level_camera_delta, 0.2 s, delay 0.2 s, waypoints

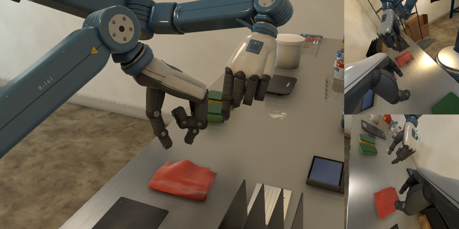R 11 413 722, 4 100 -5, 94 -2 34, 14, tips 21 42 177, 22 91 178, 9 62 105, -14 57 94, -30 55 84. L 151 429 912, -15 99 5, 41 2 91, 34, tips 21 -28 177, 21 -105 179, 9 -62 106, -14 -57 94, -30 -55 85. Camera 530, 0 44 90, 100 1 0

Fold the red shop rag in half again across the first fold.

R520508513500519499501t500500500i500501500m500499500r500500500l500501500 L500500500500500500499t500500500i500501500m500500500r500500500l500500500
